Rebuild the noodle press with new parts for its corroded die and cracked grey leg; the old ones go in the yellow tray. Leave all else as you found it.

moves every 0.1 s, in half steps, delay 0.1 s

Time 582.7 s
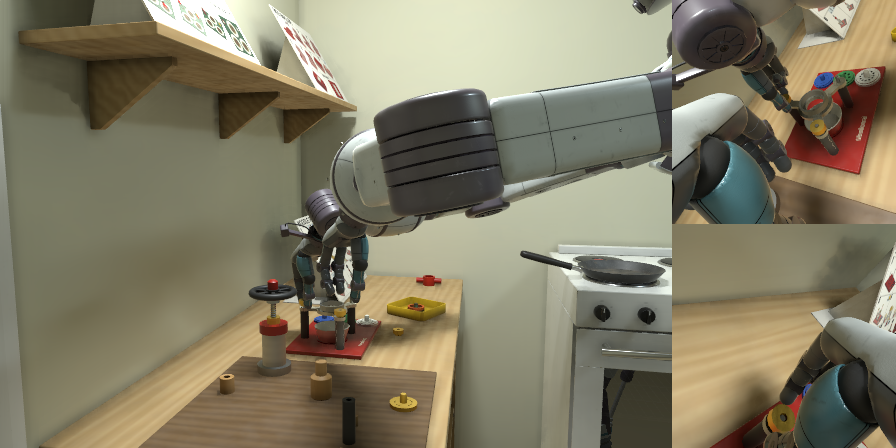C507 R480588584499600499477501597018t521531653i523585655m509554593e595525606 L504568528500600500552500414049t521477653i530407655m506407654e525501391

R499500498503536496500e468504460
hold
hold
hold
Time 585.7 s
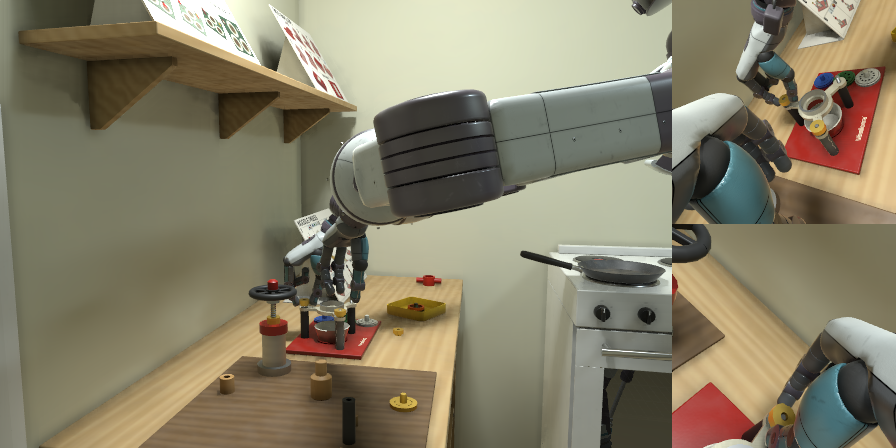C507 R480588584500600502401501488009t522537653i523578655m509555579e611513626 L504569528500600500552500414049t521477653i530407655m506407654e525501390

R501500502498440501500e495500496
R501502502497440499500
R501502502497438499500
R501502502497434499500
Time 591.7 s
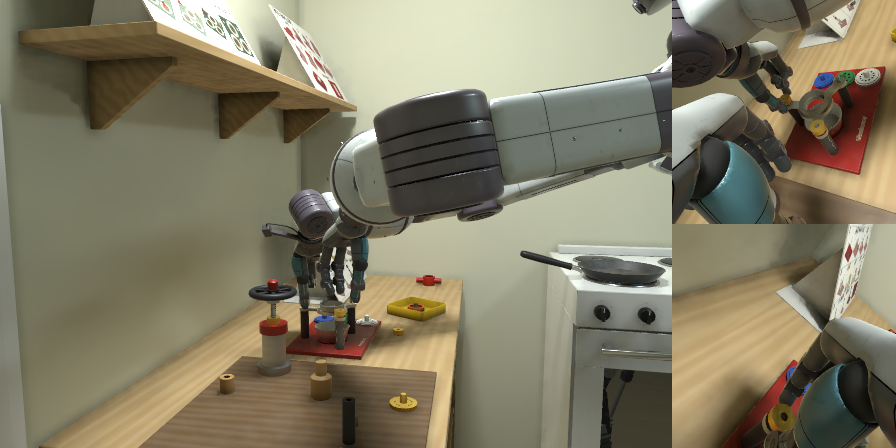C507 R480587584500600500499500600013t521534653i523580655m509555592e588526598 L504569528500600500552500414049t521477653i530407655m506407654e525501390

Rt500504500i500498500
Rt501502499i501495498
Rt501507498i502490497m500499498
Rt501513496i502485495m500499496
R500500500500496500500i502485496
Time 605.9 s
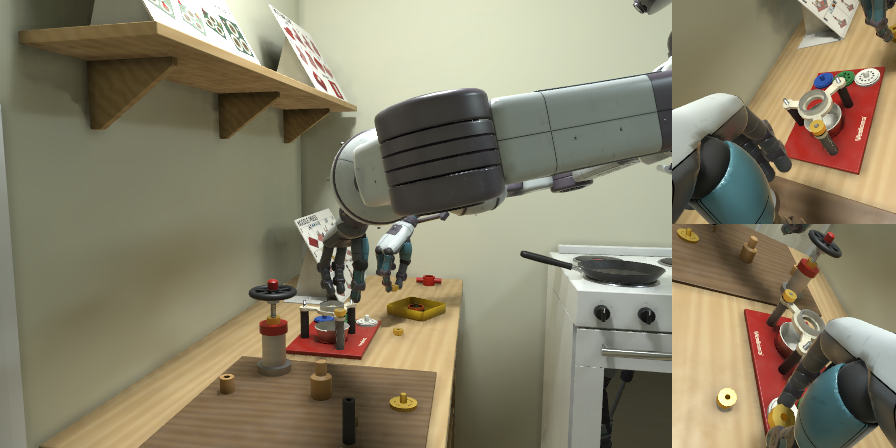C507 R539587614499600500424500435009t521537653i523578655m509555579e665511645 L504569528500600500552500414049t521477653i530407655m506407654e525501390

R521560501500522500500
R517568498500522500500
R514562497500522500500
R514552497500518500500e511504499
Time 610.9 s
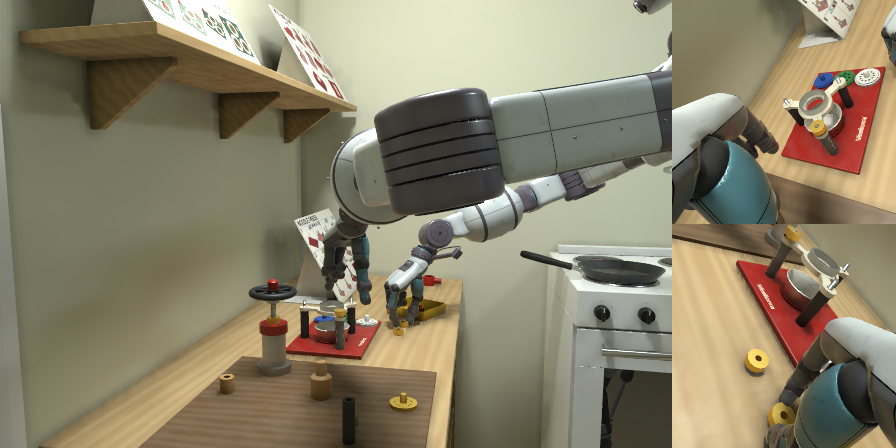C507 R545611614500600500410500456008t522539652i523581654m509555579e672516644 L504568528500600500552500414083t521514652i522373654m509446594e525501391

Rt501507498i501493498m500501498
Rt501500500i500500501m500501498
Rt500498501i499502501m500500503
Ri500501500m500499507
Rm500499509
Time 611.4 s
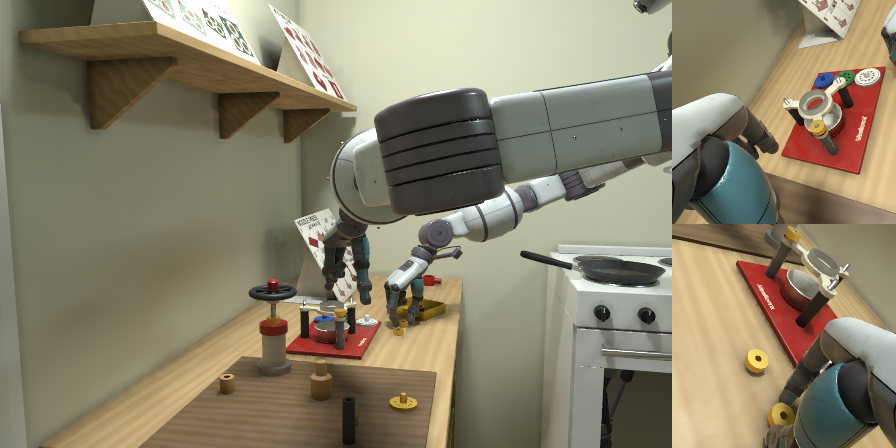C507 R545610614500600500410500456011t522537653i523582655m509555581e672516644 L504569528500600500552500414084t521514652i522373654m508446593e525501391

Rt500501500i500499500m500499507
R500498500m500500503 L500500504500504500500t500498501i500499500
R500490500500502500500t500498500i500501500m499500503 L499502512500512500500
R498482501t500496500m499499504 L499504521500520500500t500493501i499504501
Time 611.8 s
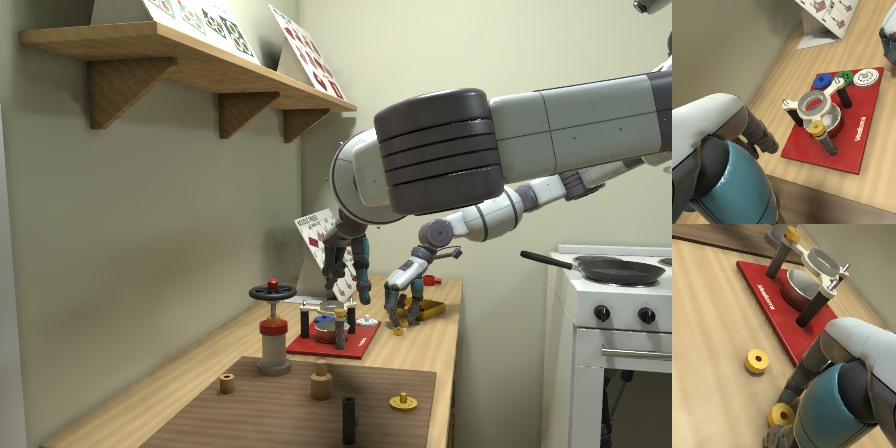C507 R545610614500600500410500456011t522537653i523582655m509554587e672516644 L504569528500600500550500413084t521513652i522373654m508446593e525501391

R498472501500502500500t500492500i500505500m500499504 L498506528500528500500t500494502i499504501m500500499
R498468501500504500500t500497500i500501500m500500503 L501508533500534500500t500498501i500504501
R499468503t500496500i499503500m500501502 L499506534500536500500t500497500i500505500
R498470501499502498500i499501500 L499506534502534499500t500495500i500507500
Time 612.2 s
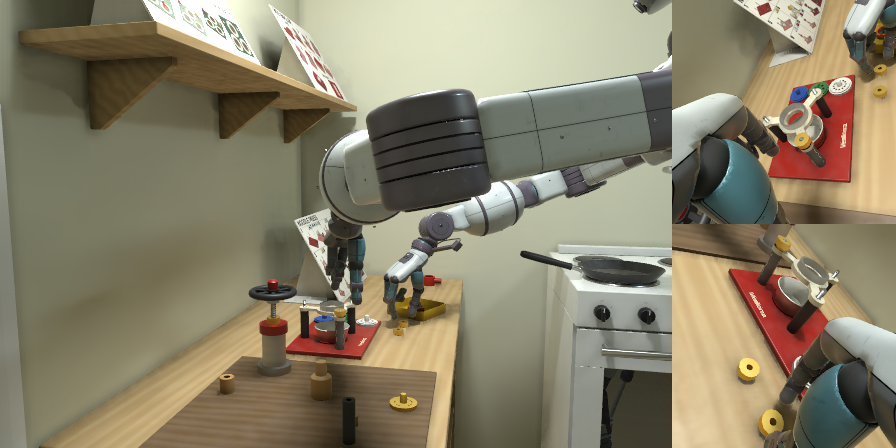C507 R545604615500600501409500459018t521531653i523586655m509554592e674514645 L504570535500600500526500404074t521507654i521379655m508446592e523500398

R497470504499502498500t500497500i499503500 L498508535502534499500t500492500i500504500m500500501e490498539
R495470503500504500500i500501500 L498510535502536499500t500490500i500504500
R494470505500508500500t500497500i500502500 L497508533500536500500t500490500i500504500
R492474506500512500500 L499510534500536500500t500491500i500507500
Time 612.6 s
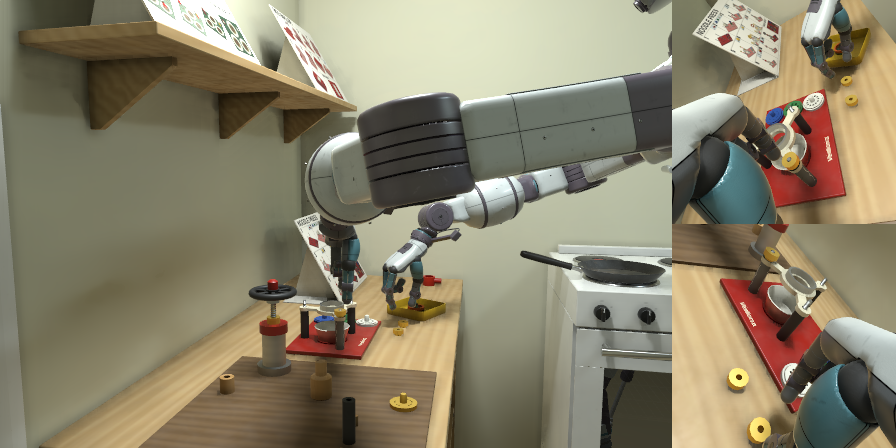C507 R544597615500600500408500462022t521528653i522588655m508554593e674511645 L504572543500600500501500400059t521495654i521386655m508446593e521501406

R487472509500512500500t500497500i499502500 L500508536500536500500t500492500i500508500
R486474512500512500500 L499506534500534500500t500491500i500510500
R485476514500512500500t500498500i499502500 L498506532500534500500t500492500i500510500
R485478514500512500500i500502500 L499508530500536500500t500503500i500499500e496514554
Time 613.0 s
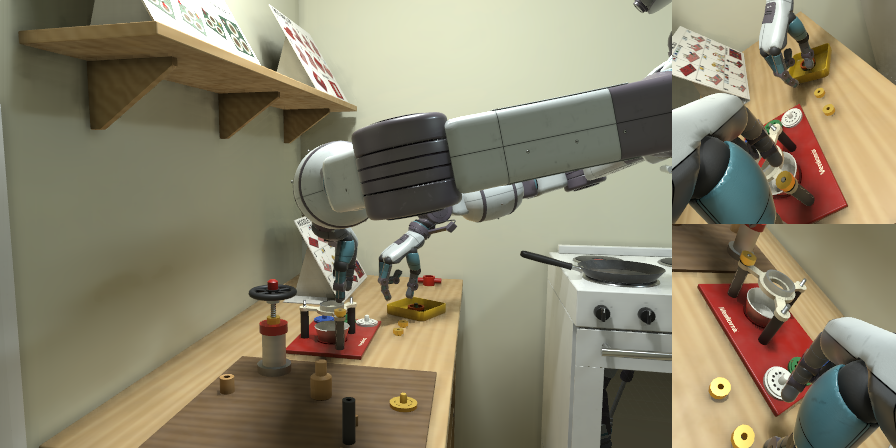C507 R541592617500600500405500469026t521526653i522590655m508554593e674510645 L504573549500600500478500402045t521486654i521396655m508446593e520505414

R482476514500512500500t500498500i500503500 L500508527500536500500t500499500i500503500m500500498e496512554
R482474514500512500500i500502500 L497508524500536500500t500502500i500501500m500500499e499514555
R484474513500512500500t500497500i499502500 L498510521500534500500t500496500i500506500
R484476513500512500500 L497508520500534500500t500494500i500505500m500500501
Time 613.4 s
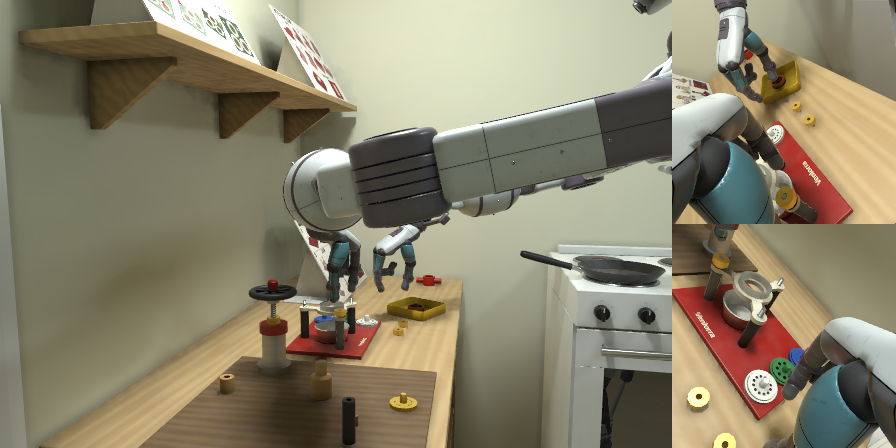C507 R538586621500600500402500479029t521524653i522593655m508554593e672509646 L503575555501600501450501413043t521486654i521400655m508446592e520509428

R484476513500512500500i500502500 L496510518498536501500t500491500i500505500
R482474514501512502500 L496508518498536501500t500491500i500505500
R484474513501512502500t501498500i500502500 L497508520500534500500t500497500i500505500
R486476512500512500500e490488503 L496508518498534501500t500496500i501506500e506498564
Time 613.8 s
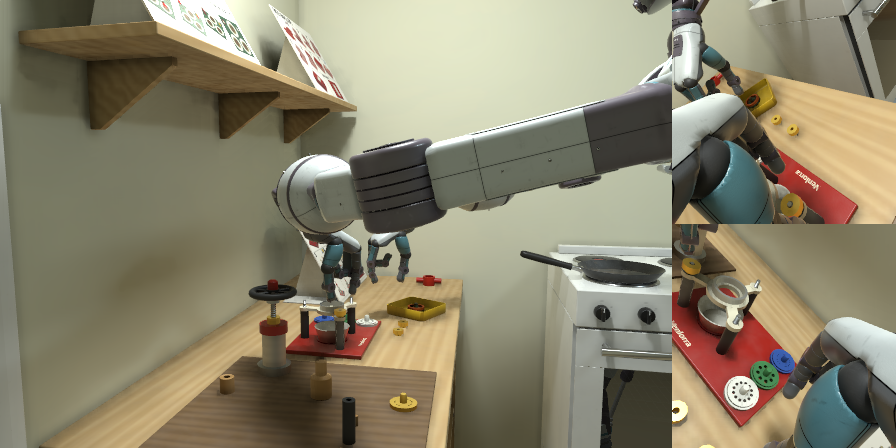C507 R534581623500600500401500488032t521522653i522595655m508554593e671509646 L503577559501600501429501429030t521476654i521406655m508446593e521512440

R486476512500512500500t500497500i499502500 L496510518498536501500t500499499i500502499e508494568
R486476512500512500500t500498500i500502500 L495510516498534501500t500494499i500506499m500500498e509496565
R489482510500510500500t500498500i500502500 L499524512498528501500t500498500i500503500m500499500e510506555
R490484507500508500500 L499528507498522501500t500499500i500501500e510508542
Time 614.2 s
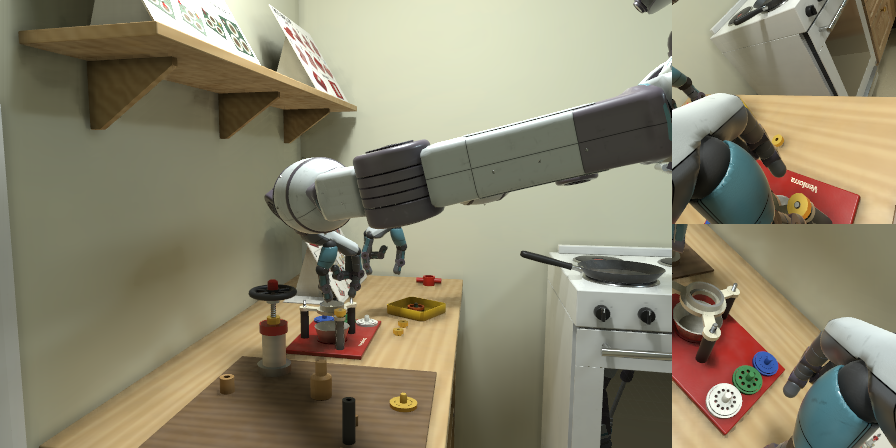C507 R531577626500600500400500496036t521519653i521597655m508554593e669507646 L502580562501600500414501449024t522472653i522411654m508446592e523512453

R492486506i500501500 L500524504500516500500t500495499i500504499m500500499
R495494503502504499500t500499500 L501518502500510500500t500499500i500502500m500500501
Lt500497500i500503500m500501500
Lt501494499i501506499m500500497
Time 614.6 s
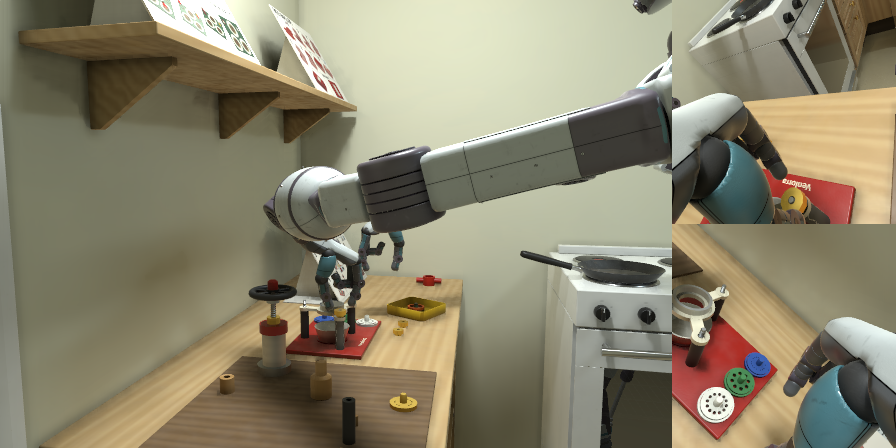C507 R530575627500600500400500500037t522518653i521598655m508554593e668507646 L502584563501600501410501456021t522470653i522413654m508446592e524513457

Lt500501500i500499500m500500501
Li500498501
L500502500
L500506500
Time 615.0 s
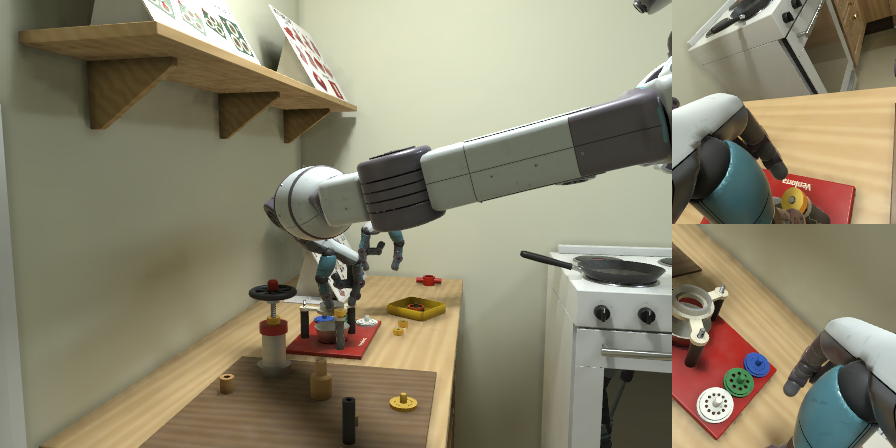C507 R530575627500600500400500500037t522518653i521598655m508554593e668506646 L502584563501600500410501456020t522470653i523413655m508446593e524513457

R500498500 L500510500
L500514500
L500516500t500499500
L500516500
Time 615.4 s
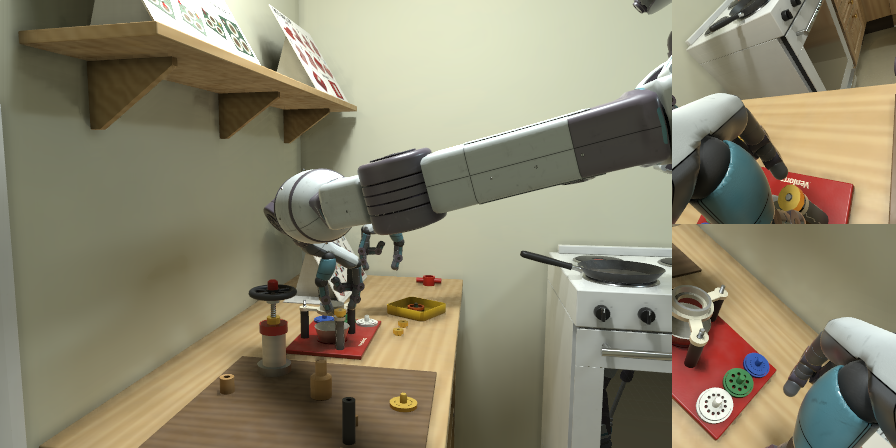C507 R530574627500600500400500500037t522518653i521598655m508554593e668506646 L502586563501600500410501456021t521471653i523413655m508446593e525515458

L500512500
L499508498
hold
L500502500
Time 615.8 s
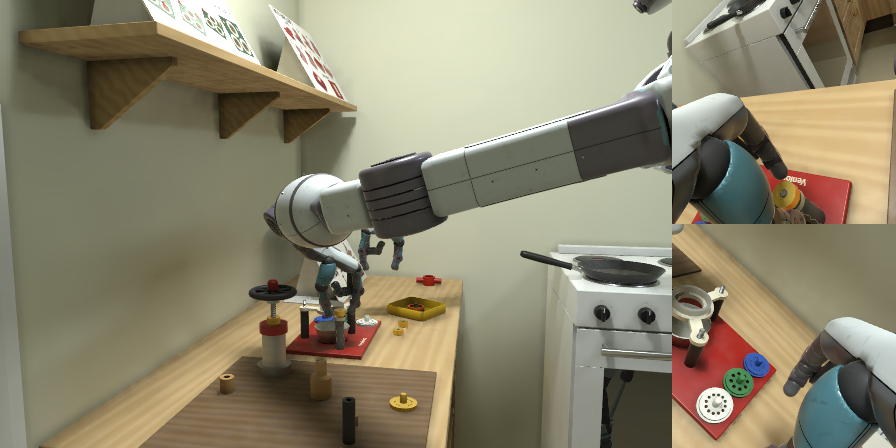C507 R530574627500600500400500500037t522518653i521598655m508554593e668506646 L502588563501600500410501456020t522470653i523413655m508446593e525516458

hold
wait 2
L499500498i500502500
L499500498499502503500t500495499i500506499m500500498
Lt500499500i500502500m500499500
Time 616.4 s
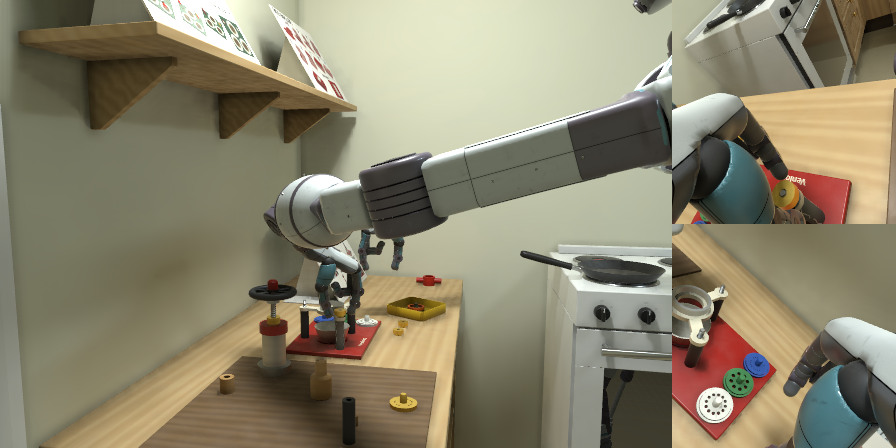C507 R530574627500600500400500500037t522518653i521598655m508554593e668506646 L502588562500600500410500456018t522469653i523415655m508446593e525516458

Lt500497500i500503500
Lt500498501i501504501m500500501
Lt500497500
Lt500496500i501506500
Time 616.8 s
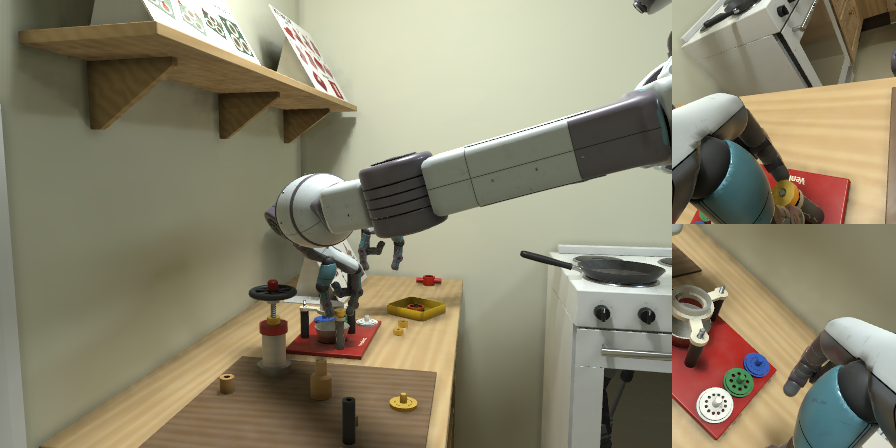C507 R530574627500600500400500500037t522518653i521598655m508554593e668506646 L502588562500600500410500457013t522466653i524419656m508446593e525515458

Lt500496500
Lt500499500i500504499
Lt500492498i501511497m500500498
Lt501484495i502519494m500501496
L498500501500496500500t502480494i504523493
L498498501500478500500i504522493m500500496
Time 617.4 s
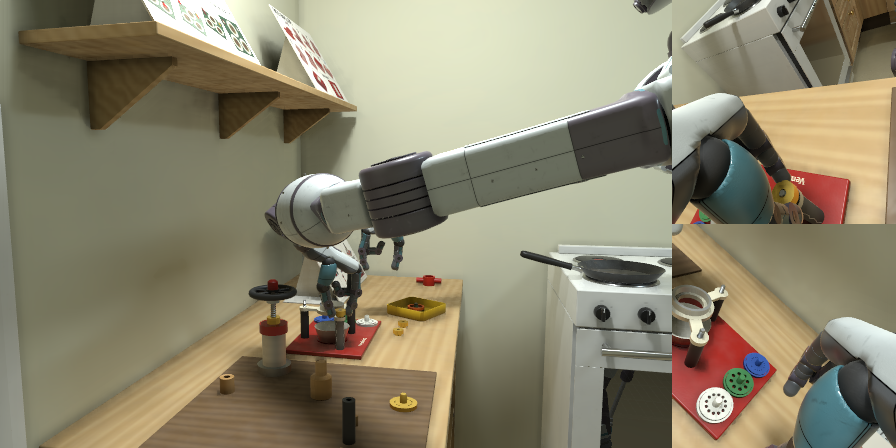C507 R530574627500600500400500500037t522518653i521598655m508554593e668506646 L502588562500600500410500456009t522464653i523422655m509446590e525516458

L498498501500454500500t502480494i504522492m500500496e489500443
L497498499500432500500m500500496e484498416
L497498499502418499500t502479494m500500496e484496403
R500502500 L499498498503414501500e487490404
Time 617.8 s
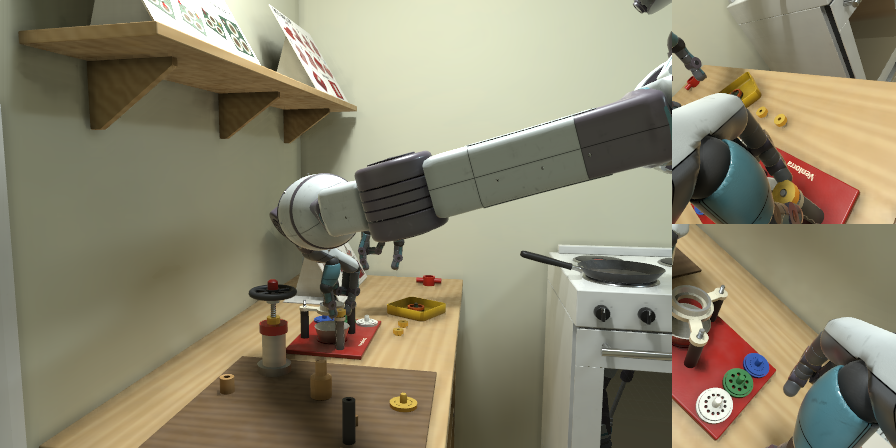C507 R530574627500600500400500500037t522518653i521598655m508554593e668506646 L502589563500600498432499426009t522464653i525423655m509446585e523516448

L500498500503416501500m500500496e484454421
L498498501503426501500e480420447
L498498501503440501500t503479494i502521493m500499497e481412472
L497500499503446501500e487426484
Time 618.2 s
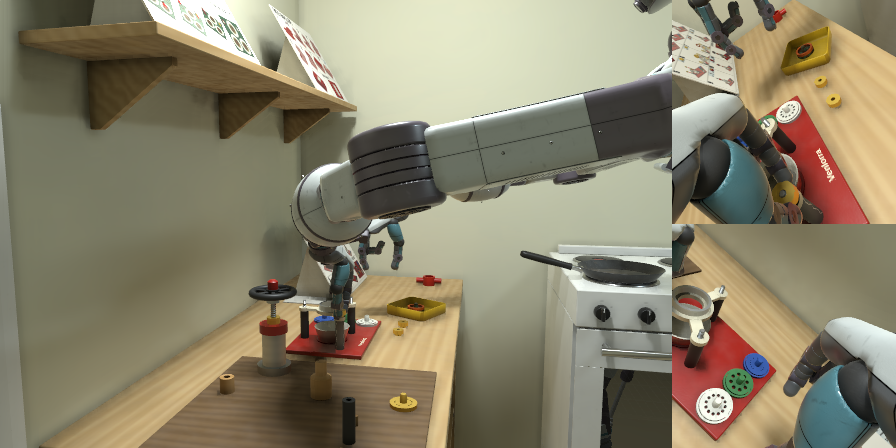C507 R530575627500600500400500500037t522518653i521598655m508554593e668507646 L502588563500600498487499401009t519464653i526423655m509446581e518502433

L495500498503448501500e493440490
L491500500501448502500t507479494m500499499
L488500499501448502500
L487500497499450503500t504480494i501520493
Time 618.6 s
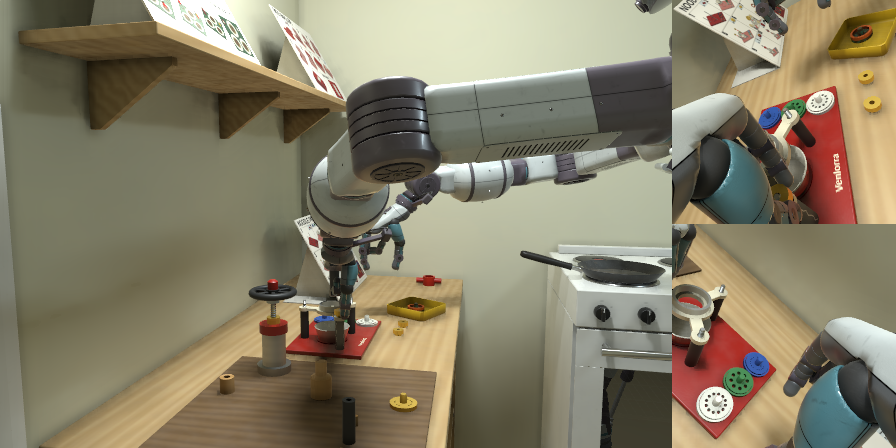C507 R531574627500600500400500500037t522518653i521598655m508554593e668506646 L504588563501600500523499403005t522461653i526427654m509444579e517493432

L484500495499444503500
L483498493500436504500
L482500491500428504500e502530508
L484500490499418503500t498485495e504530525
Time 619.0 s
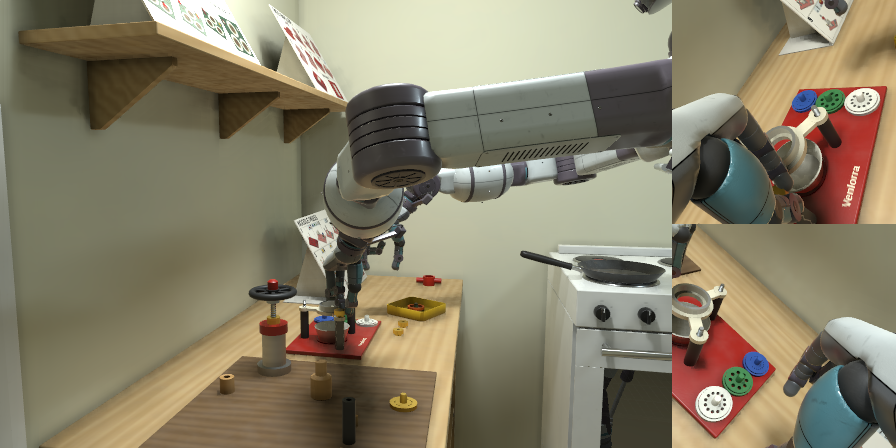C507 R530575627500600500400500500037t522518653i521598655m508554593e668506646 L504588564501600501562500422000t526456652i525430654m509444579e518497433

L485500488497410504500e506532542
L486502487497408504500e510530558
L490502485496408502500e511528571
L492502484495406503500t497487495e515528578
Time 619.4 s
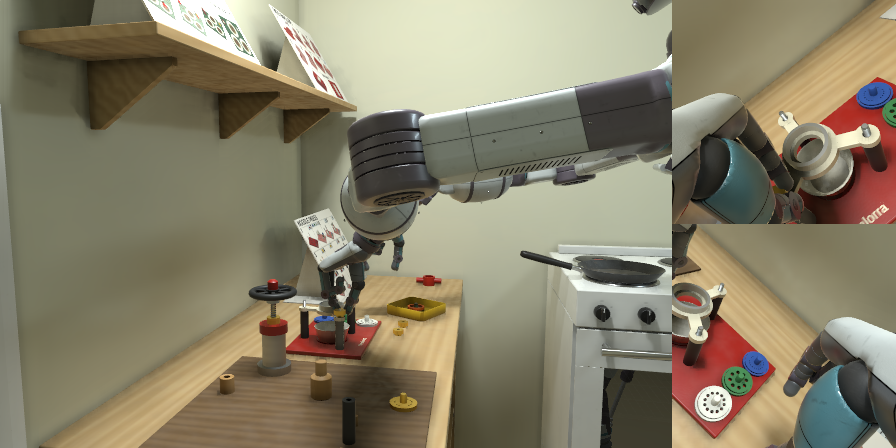C507 R530575627500600500400500500037t522518653i521598655m508554593e668506646 L502588565501600502597499475000t527455652i525429654m509444579e520504444

L495502482495406503500e520532582
L500502482494408501500e524534582
L504502482496412500500e527534578
L507502483496430500500e525528562
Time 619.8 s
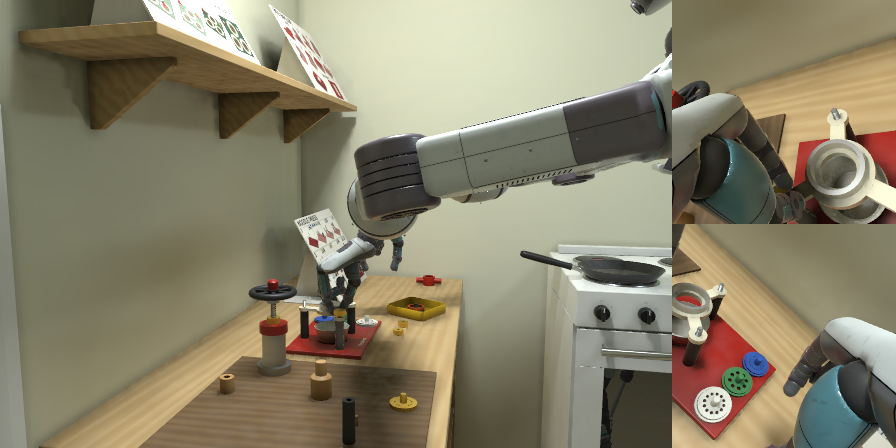C507 R530575627501600500400501499037t522518653i521598655m508554593e668507646 L500588565500600502592499539000t528455651i525429654m509444579e524511461

L511502486496452500500e517520543
L513502486496476500500
L514502488496492500500
hold
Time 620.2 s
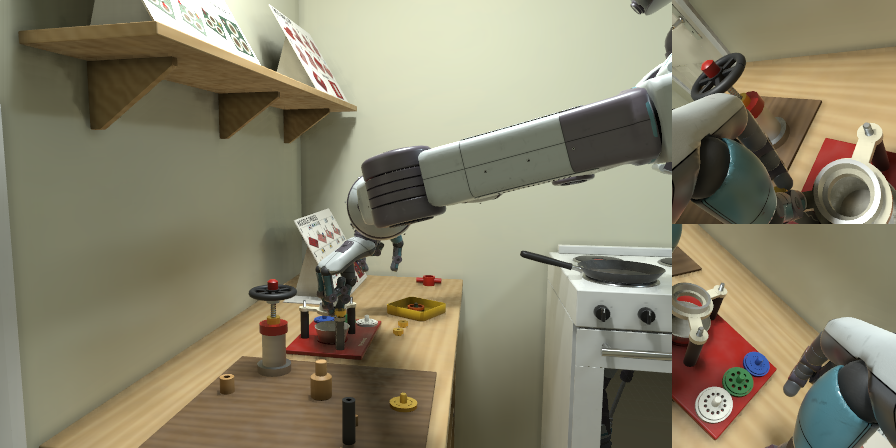C507 R530575627501600500400501499037t522518653i521598655m508554593e668507646 L500588564499600501581500559000t530455651i524429654m509444579e526513466

hold
L513500491
Lt495490497i502513496
Lt499497499i501505499
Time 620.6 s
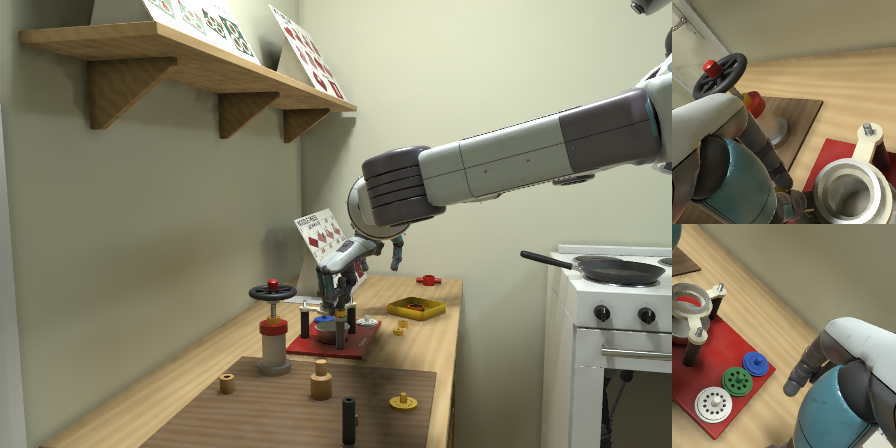C507 R530575627501600500400501500037t522518653i521598655m508554593e668507646 L500588564499600500581500559000t530455651i524429654m509444579e527513467

Lt500501500i500500499
Li499500499
Lt498501500
Lt497502500i500501499
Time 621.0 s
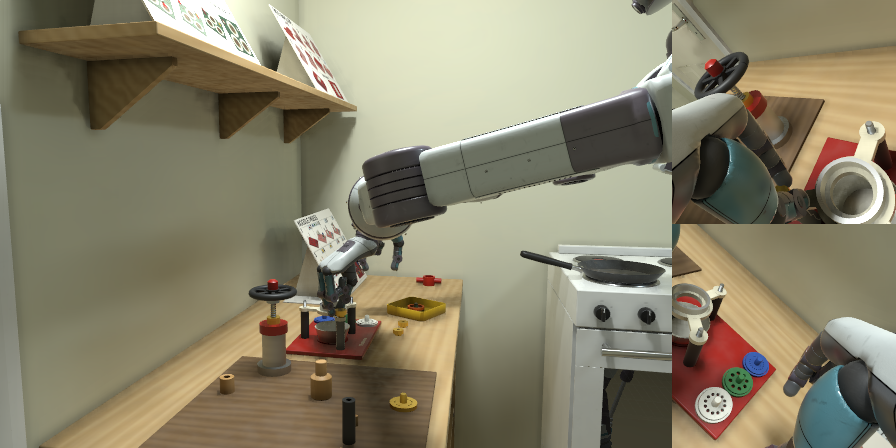C507 R530575627501600500400501500037t522518653i521598655m508554593e668507646 L501588563499600500581500559000t534455651i524425654m509444579e527513466

Lt496504500i500500499
Lt492510501i499494500m500501503
Lt488515501i498490500m500502505
Lt487515501i498490500m500501509
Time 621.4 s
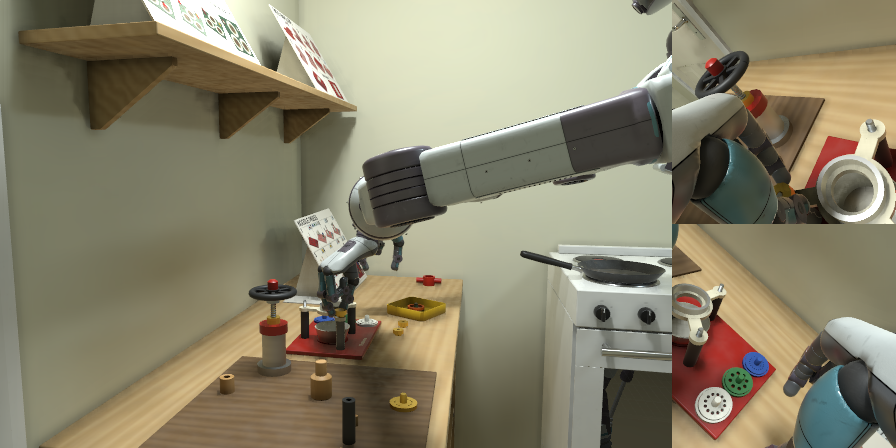C507 R530575627500600500400500500037t522518653i521598655m508554593e668507646 L501588563499600500581500558009t529463652i523421654m509445581e527513466

Lt494507501i499492500m500500508
Lt499500501i500499501
Lt501496501m500500503
Li500503500m500500503
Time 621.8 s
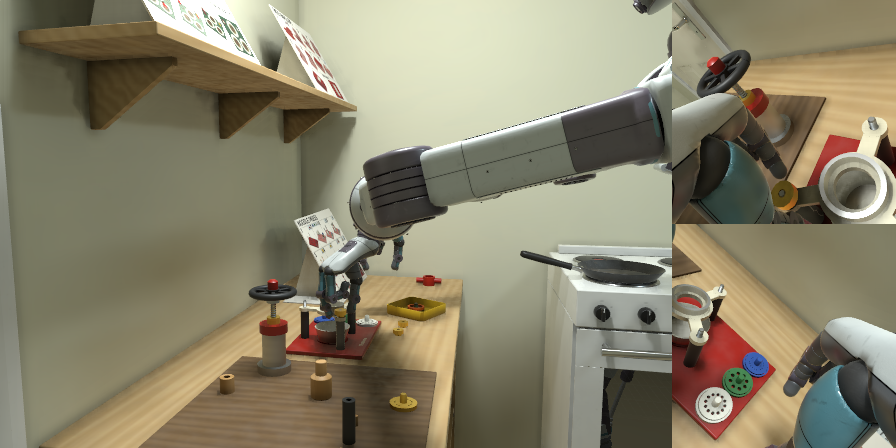C507 R530575627500600500400500500037t522518653i521598655m508554593e668507646 L502588563500600500581500558021t521471653i523413655m509446590e527513466

L500500500500504500500
L500500500500522500500m500500502
L499500498500546500500
L499500498500570500500e476470436
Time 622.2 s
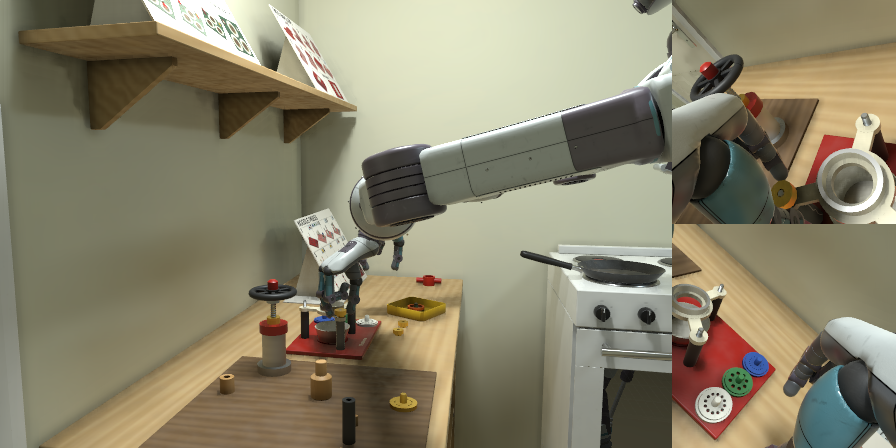C507 R530575627500600500400500500037t522518653i521598655m508554593e668507646 L502588563500600500587500549018t521469654i522415655m509446592e526513465

L499498498502586499500e472462420
L499498498502594499500e474462410
L501500497502596499500e478468408
L502498499502596499500e484468412
